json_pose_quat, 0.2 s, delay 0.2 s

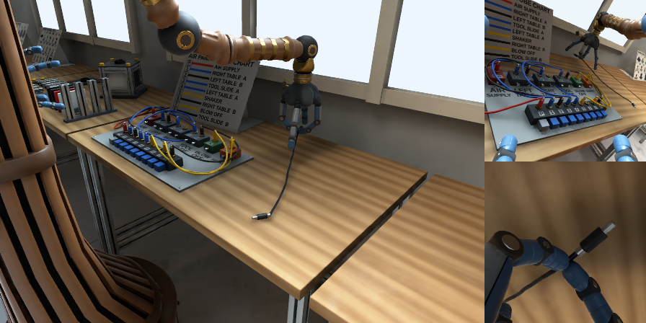R 707 -337 67, 0 0 -100, 44 -90 0, 0, tips 0 -8 165, 121 0 175, 0 10 165, -121 0 175. L 123 297 244, 84 -55 1, -19 -26 95, 195, tips 0 110 179, 110 0 179, 0 -109 179, -109 0 179. Camera -220 -1006 505, 63 64 -44, 72 -70 0
{"right": {"position": [0.707, -0.337, 0.067], "rotation": [0.001, -0.974, -0.227, 0.002], "gripper": 0.000, "thumb": [0.000, -0.008, 0.165], "index": [0.121, 0.000, 0.175], "middle": [0.000, 0.010, 0.165], "ring": [-0.121, 0.000, 0.175]}, "left": {"position": [0.123, 0.297, 0.244], "rotation": [0.562, 0.664, 0.229, 0.437], "gripper": 0.195, "thumb": [0.000, 0.110, 0.179], "index": [0.110, 0.000, 0.179], "middle": [0.000, -0.109, 0.179], "ring": [-0.109, 0.000, 0.179]}}

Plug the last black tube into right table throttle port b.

{"right": {"position": [0.705, -0.316, 0.039], "rotation": [-0.001, -0.967, -0.254, -0.001], "thumb": [0.000, -0.002, 0.160], "middle": [0.000, 0.001, 0.159], "ring": [-0.121, 0.000, 0.174]}, "left": {"middle": [0.000, -0.110, 0.179], "ring": [-0.110, 0.000, 0.179]}}
